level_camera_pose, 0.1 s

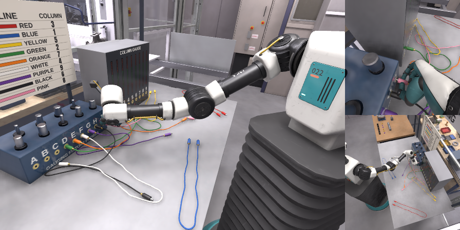R -261 473 725, -52 85 1, 40 23 88, 1, tips 18 35 106, 19 57 108, 7 45 62, -10 43 56, -22 42 51. Base. Camera 515, 4 48 87, 100 -8 0
R435618431448585501540523588001t500500500i500500500m500500500r500500500l500500500 B500500500

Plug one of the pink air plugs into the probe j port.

R434618431448585501540523589000t502511494i502489493m500499501
